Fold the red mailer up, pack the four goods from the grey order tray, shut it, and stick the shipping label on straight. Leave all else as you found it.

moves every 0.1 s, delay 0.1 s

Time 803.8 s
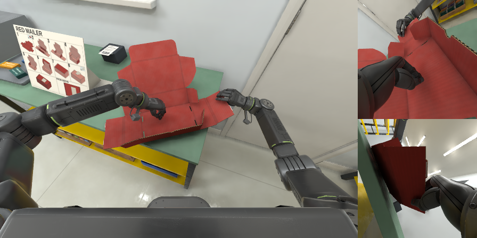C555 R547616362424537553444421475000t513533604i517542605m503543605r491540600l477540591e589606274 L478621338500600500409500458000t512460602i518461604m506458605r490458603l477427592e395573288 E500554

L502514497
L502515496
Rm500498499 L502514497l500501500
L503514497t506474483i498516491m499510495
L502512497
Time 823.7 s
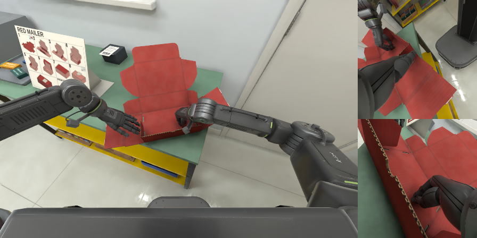C555 R503629334500600501434499575000t511543601i518537603m503541604r490542602l476544592e590588292 L438616320474596500404474500024t546413562i523379581m504374590r484378581l466395570e378562268 E500554

L520506520501516503500
L523509516501518503500e520498533
L523510512501517502500m500497496r501501501
L520509508501514502500m500496495e516495523
L514506505501510501500m499496494r501501501
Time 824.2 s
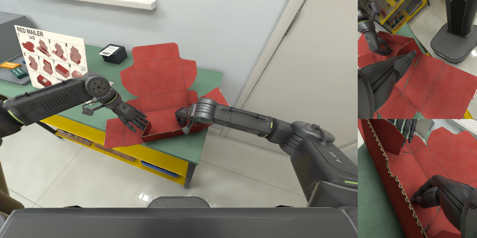C555 R503628334500600501434499575000t511543601i518537603m503541603r490542602l476544592e590588292 L445619328471595507407470521024t546413562i523379581m504374590r484377581l466395570e385563281 E500554

L508503502i500501500
Li499501500
Lm500497495
Li500499499m500497495
Lm500497494
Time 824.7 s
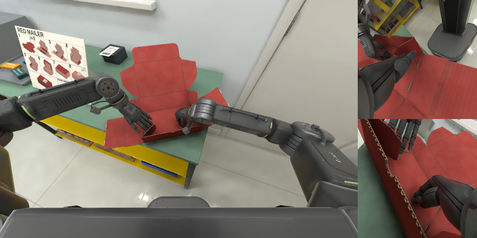C555 R503629334500600501434499575000t511543601i518537603m503541604r490542602l476544592e590588292 L449621330471595510409469529024t546413562i522380582m503373588r485378582l466395570e388563285 E500554

L500500500500499500500m500497494
L494502500499496500500m500497494e497495498
L487503499499492499500m500497493
L478504495499487499500e486491484
L471503490500483498500m501500497
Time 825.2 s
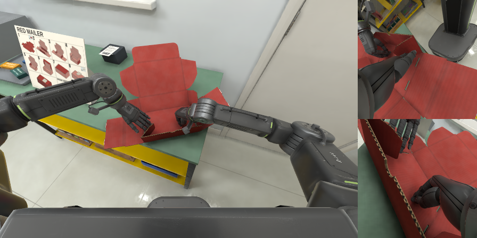C555 R503628334500600501434499575000t511543601i518537603m503541604r490542602l476544592e590588292 L446621329471595508408470524025t546413562i523379581m503371585r485378582l466395570e387561284 E500554

L468502484500480498500m501498496
L468500480500480497500m501499498
L470498477500482497500m500498499
L470497477500485496500m500501504
L470499486500487493500
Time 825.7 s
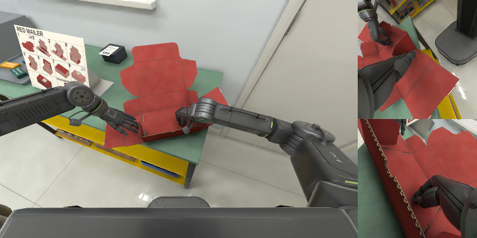C555 R503628334500600501434499575000t511543601i518537603m503541604r490542602l476544592e590588292 L433621322474596501404474498026t546413562i523379581m504369581r485378582l466395570e378558270 E500554

L469503497501487489500
L468506509502487486500
L468508516503487484500
L469509520503487484500
L471509522503487485500
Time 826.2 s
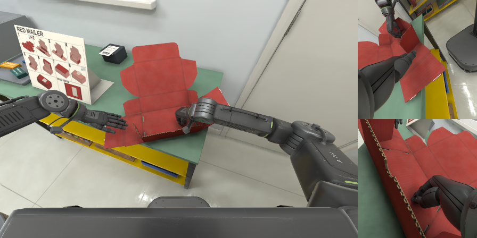C555 R503628334500600501434499575000t511543601i518537603m503541604r490542602l476544592e590588293 L420623323492600499403492479025t546413562i523379581m504371585r485378582l466395570e373557257 E500554

L478510527502489488500
L485510533502491491500
L490511537501492493500
L491511538501493494500
L492511538501493495500
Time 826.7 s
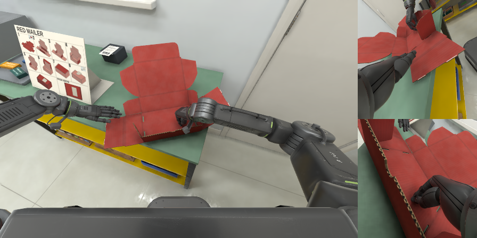C555 R503628334500600501434499575000t511543601i518537603m503541603r490542602l476544592e590588293 L413628336509600501407509465025t546413562i523379581m504371585r485378582l466395570e375560261 E500554

L492511538501493495500
L494511538501493495500
L497510537500493495500
L508509529500495497500
L520508521e513506519
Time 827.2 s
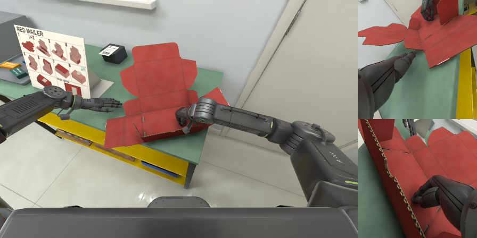C555 R503628334500600501434499575000t511543601i517537603m503541603r490542602l476544592e590588292 L410632352517598503412517455025t546413562i523379581m504371585r485378582l466395570e381567273 E500554

Re500500499 L525506512501499500500
L523504507
L515502503
hold
hold
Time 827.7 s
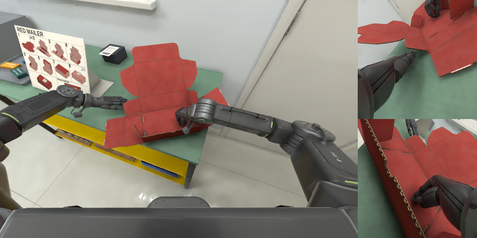C555 R503628334500600501434499575000t511543601i517537603m503541603r490542602l476544592e590587293 L418635356518598503413517454025t546413562i523379581m504371585r485378582l466395570e385569278 E500554

hold
hold
L501498498499503500500
L500495495499506500500
L501492492499509500500
L501490488499510499500
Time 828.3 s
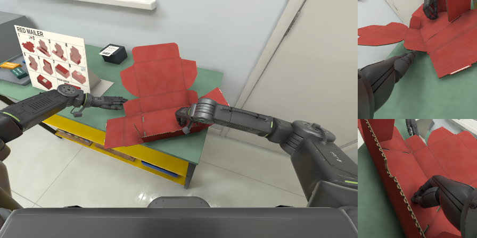C555 R503628334500600501434499575000t511543601i517537603m503541603r490542602l476544592e590587293 L418634355518598502411517458025t546413562i523379581m504371585r485378582l466395570e385569279 E500554

L502488486499509499500
L503487485499506500500
L506486485499504502500
L509486486500502504500
L512486487500501505500
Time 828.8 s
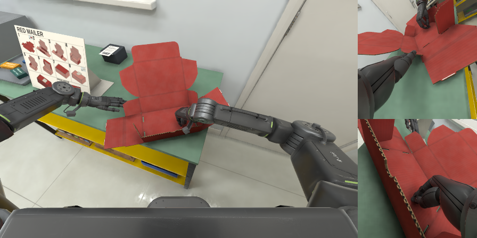C555 R503628334500600501434499575000t511543601i517537603m503541603r490542602l476544592e590587293 L419629350517599499407516467025t546413562i522380581m504371585r485378582l466395570e383567276 E500554

L513486488500500506500
L511488489500500505500i501500500
L509490492500501504500
L506494494
hold
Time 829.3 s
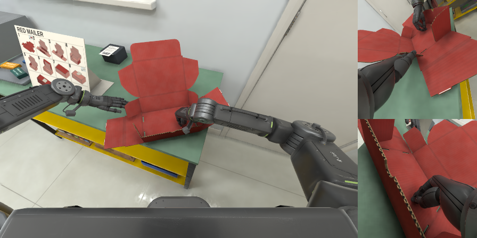C555 R503628334500600501434499575000t511543601i517537603m503541603r490542602l476544592e590587293 L423624345510600500406509467025t546413562i522380582m504371585r485378582l466395570e380562272 E500554

L502498499500500500500i501499499
hold
Li502498498
hold
L503499498500499501500
L507497495500498502500i501498497
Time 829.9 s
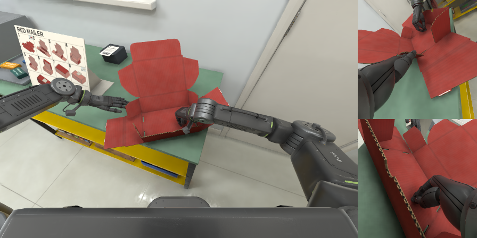C555 R503628334500600501434499575000t511543601i517537603m503541603r490542602l476544592e590587293 L423624345509600500406509467025t546413562i522380582m504371585r485378582l466395570e379562271 E500554

L512494492500496504500i501498497
L518492488500495505500
L522491486500493506500i501499499
L524491484499492507500
L525493484498491507500
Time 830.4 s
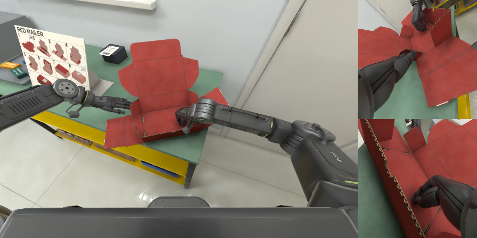C555 R503629334500600501434499575000t511543601i517537603m503541603r490542602l476544592e590587293 L428622341503600500408503461026t546413562i523379580m504371585r485378582l466395570e378560269 E500554

L526495484498490507500i501500500
L526499487497490506500
L527502491497490505500i499501501
L525505495498492504500
L522505498499493503500e506499513
